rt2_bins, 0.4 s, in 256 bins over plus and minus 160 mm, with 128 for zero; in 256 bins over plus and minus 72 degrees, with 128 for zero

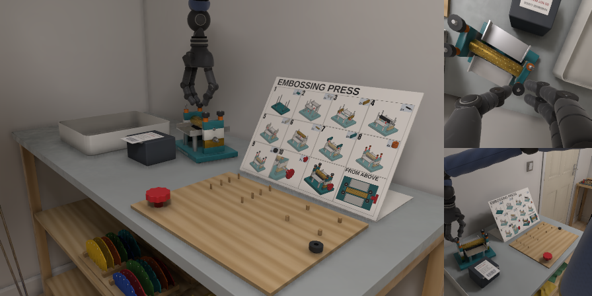R 838 102 167, 0 0 -100, -30 95 0, 23, tips 0 -23 176, 15 22 177, -15 23 179. Base. Camera 107 -975 389, 58 76 -29, 79 -61 0

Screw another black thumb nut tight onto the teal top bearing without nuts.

0 129 129 128 128 128 206 214 128 127 128 128 128 129 128 127 128 128 128 128
